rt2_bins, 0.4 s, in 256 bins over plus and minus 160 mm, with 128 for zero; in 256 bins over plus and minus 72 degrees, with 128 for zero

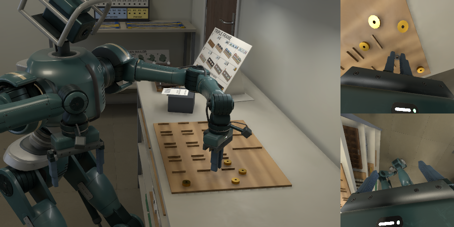R 320 -273 939, 0 0 -100, -44 -90 0, 110. L 535 115 848, 0 0 -100, -4 -100 0, 15. Base. Camera 991 -958 1513, -47 79 -39, 86 51 3

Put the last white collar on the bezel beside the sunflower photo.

0 128 128 128 128 128 128 0 103 156 185 128 128 128 236 128 128 128
